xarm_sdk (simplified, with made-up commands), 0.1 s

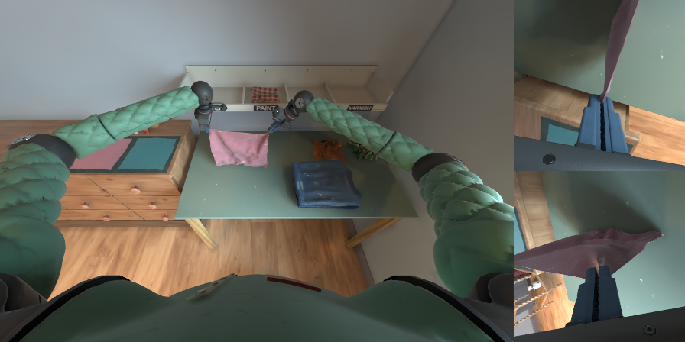R 832 -71 1065, 13 58 -80, 9 -81 -58, 2. L 831 247 1067, 15 14 -98, -99 0 -15, 2. Base. Head 0 52. Camera 142 1 1621, 61 0 -79, 0 -100 0
right.set_servo_cartesian([831.7, -71.3, 1064.9, -144.2, -9.0, -0.2])
right.set_gripper_position(16)
left.set_servo_cartesian([831.0, 247.1, 1067.0, -171.1, 7.8, -88.5])
left.set_gripper_position(13)
base.move(0.0, 0.0, 0.0)
head.move(0.0, 51.9)

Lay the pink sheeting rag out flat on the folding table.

right.set_servo_cartesian([817.6, -72.5, 1050.1, -143.7, -11.5, -0.3])
right.set_gripper_position(11)
left.set_servo_cartesian([817.1, 247.9, 1051.8, -167.8, 8.0, -88.1])
left.set_gripper_position(0)
